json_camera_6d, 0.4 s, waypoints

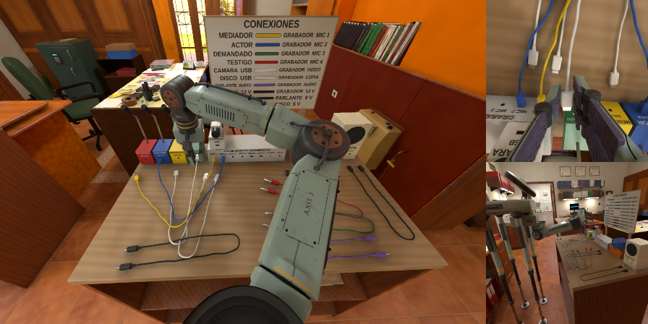R -168 -17 633, -2 65 76, -99 7 -9, 16. Base. Head 0 41. Camera 505, 0 -75 -66
{"arm": {"position": [-0.168, -0.017, 0.633], "rotation": [0.105, 0.755, -0.647, -0.994, 0.066, -0.085], "gripper": 0.016}, "base": [0.000, 0.000, 0.000], "head": [0.001, 0.719]}

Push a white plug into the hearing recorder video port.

{"arm": {"position": [-0.011, -0.011, 0.640], "rotation": [0.051, 0.755, -0.654, -0.999, 0.030, -0.043], "gripper": 0.010}, "base": [0.000, 0.000, 0.000], "head": [0.001, 0.719]}
